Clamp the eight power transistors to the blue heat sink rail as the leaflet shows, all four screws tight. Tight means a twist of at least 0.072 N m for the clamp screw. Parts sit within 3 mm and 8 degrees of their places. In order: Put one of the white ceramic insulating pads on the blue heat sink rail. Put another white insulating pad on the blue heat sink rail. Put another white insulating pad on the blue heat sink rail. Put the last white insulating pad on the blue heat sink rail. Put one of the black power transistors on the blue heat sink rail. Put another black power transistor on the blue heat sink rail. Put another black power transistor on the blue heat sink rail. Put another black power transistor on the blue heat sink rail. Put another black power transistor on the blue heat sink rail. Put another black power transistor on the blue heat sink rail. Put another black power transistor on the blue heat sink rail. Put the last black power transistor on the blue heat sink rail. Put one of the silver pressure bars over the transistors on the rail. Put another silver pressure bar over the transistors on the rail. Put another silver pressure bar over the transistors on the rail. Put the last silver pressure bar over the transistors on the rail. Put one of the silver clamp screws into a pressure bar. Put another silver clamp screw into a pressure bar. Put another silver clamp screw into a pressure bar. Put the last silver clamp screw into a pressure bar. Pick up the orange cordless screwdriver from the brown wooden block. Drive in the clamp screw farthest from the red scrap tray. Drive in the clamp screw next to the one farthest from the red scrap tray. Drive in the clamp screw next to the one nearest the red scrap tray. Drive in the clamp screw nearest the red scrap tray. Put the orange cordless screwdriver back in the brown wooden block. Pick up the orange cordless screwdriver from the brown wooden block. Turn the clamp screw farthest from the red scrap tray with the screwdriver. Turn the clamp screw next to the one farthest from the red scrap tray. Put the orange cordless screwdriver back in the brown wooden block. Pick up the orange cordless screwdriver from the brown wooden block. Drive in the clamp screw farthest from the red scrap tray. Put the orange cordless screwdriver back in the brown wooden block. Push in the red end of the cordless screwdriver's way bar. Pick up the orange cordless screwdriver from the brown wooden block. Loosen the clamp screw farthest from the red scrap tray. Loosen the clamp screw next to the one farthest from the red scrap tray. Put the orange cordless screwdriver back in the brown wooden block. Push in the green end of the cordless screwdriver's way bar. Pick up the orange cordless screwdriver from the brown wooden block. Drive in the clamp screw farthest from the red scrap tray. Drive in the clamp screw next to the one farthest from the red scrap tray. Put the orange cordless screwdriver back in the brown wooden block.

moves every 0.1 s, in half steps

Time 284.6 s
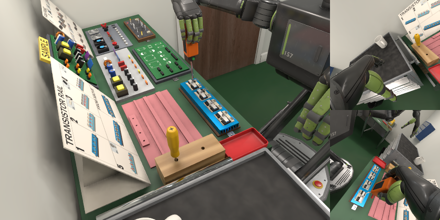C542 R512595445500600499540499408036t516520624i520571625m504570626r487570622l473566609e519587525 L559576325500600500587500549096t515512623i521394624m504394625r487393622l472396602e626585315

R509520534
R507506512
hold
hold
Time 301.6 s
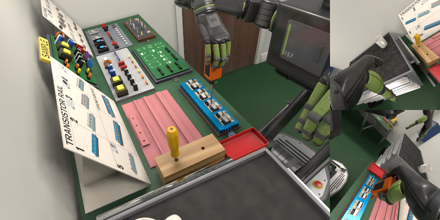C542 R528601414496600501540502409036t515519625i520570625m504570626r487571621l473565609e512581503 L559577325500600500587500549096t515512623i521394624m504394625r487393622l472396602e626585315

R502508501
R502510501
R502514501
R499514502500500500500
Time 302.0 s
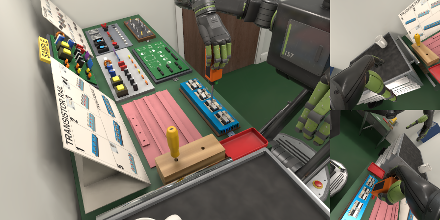C542 R528602414496600500540501408036t514519624i520569625m504570625r487571621l473565609e512582503 L560576325500600500587500549096t515512623i521394624m504394625r487393622l472396602e626585315

hold
hold
R499516504i501479493r500494499
hold
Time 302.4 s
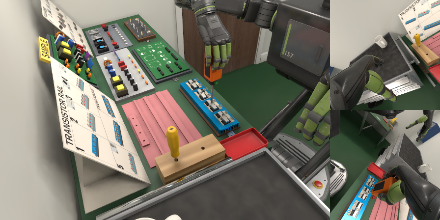C542 R528602414496600500540501408036t513519624i521569625m504571626r487572622l473565609e512582504 L560577325500600500587500549096t515512623i521394624m504394625r487393622l472396602e626585315

hold
R501518502
hold
hold
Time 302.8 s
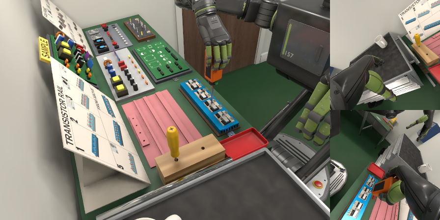C542 R528602414496600499540501408036t512519624i521568625m504571626r487572622l473565609e512582504 L560577325500600500587500549096t515512623i521394624m504394625r487393622l472396602e626585315

hold
Rt504544483r501492498
hold
hold
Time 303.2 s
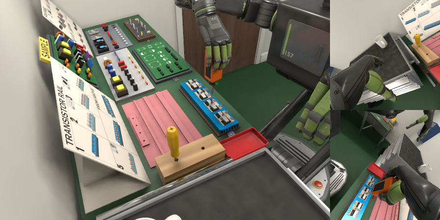C542 R528602414496600500540501408036t512519624i521569625m504571626r487572622l473565609e512582504 L560577325500600500587500549096t515512623i521394624m504394625r487393622l472396602e626585315

Rt505544483
R497516503
hold
hold
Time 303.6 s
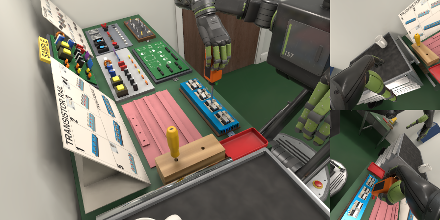C542 R528603414496600500540501408036t513519624i521569625m504571626r487572622l473565609e512582504 L560577325500600500587500549096t515512623i521394624m504394625r487393622l472396602e626585315

R499516502
Rt506544483r501493498
hold
hold
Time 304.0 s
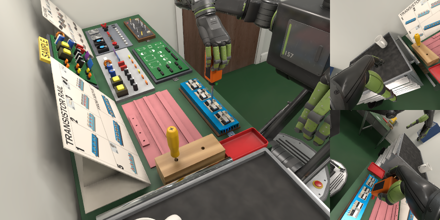C542 R528603414496600500540501408036t515519624i522569625m504571625r487571621l473565609e512582504 L560577325500600500587500549096t515512623i521394624m504394625r487393622l472396602e626585315

hold
hold
hold
hold
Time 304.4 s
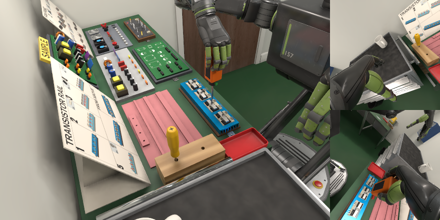C542 R528603414496600500540502408036t515519624i522569625m504571625r487571621l473565609e512582504 L560577325500600500587500549096t515512623i521394624m504394625r487393622l472396602e626585315

hold
hold
hold
hold
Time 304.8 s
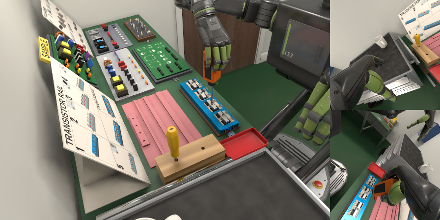C542 R528603414496600500541501409035t502517623i522563624m505570625r488574621l473565609e512583504 L559577325500600500587500549096t515512623i521394624m504394625r487393622l472396602e626585315

Rt517546483i498486496r500493498
Rt522547483i498488496
hold
Rt524547482i499487496
hold
Rt525548482r500493499
hold
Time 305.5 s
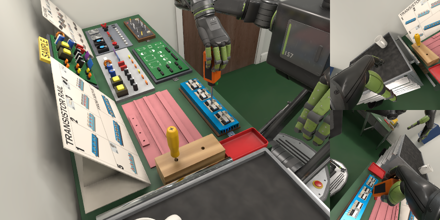C542 R528603414496600499543501409036t504517623i521565624m505571625r487575621l473565609e512583504 L559577325500600500587500549096t515512623i521394624m504394625r487393622l472396602e626585315

Rt526548481m498484495
hold
hold
R501504502502492501500t525545483i499488496m499485495r500495499
